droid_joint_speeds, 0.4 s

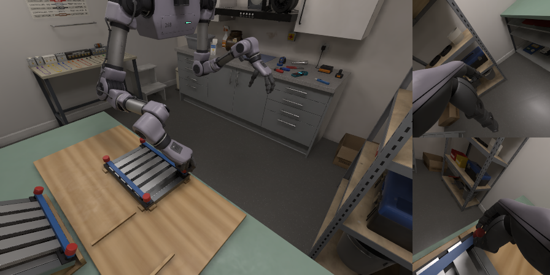R joints -5 26 101 47 -62 -28, 444 -334 76, -1 9 -100, 87 49 3, 19, tips 14 28 124, 22 60 125, 5 63 125, -12 43 56, -28 40 51. L joints -5 -4 131 -3 -89 -2, 410 260 214, 0 0 -100, -100 0 0, 96, tips 15 12 123, 26 -105 124, 5 -106 125, -16 -106 122, -40 -102 103. Torso joints 655. Base. Camera 870 -701 634, -53 61 -60, 75 66 2

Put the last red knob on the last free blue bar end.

[0.00, -0.01, -0.03, 0.00, 0.01, -0.02, 0.78, -0.004, -0.027, 0.006, 0.003, 0.023, 0.007, 0.000, 0.007, 0.003, 0.000, 0.000, 0.000, 0.000, 0.000, 0.000, 0.00, 0.00, 0.00, 0.00, 0.00, 0.00, 0.00, 0.000, 0.000, 0.000, 0.000, 0.000, 0.000, 0.000, 0.000, 0.000, 0.000, 0.000, 0.000, 0.000, 0.000, 0.000, 0.000, 0.000, 0.000, 0.000]
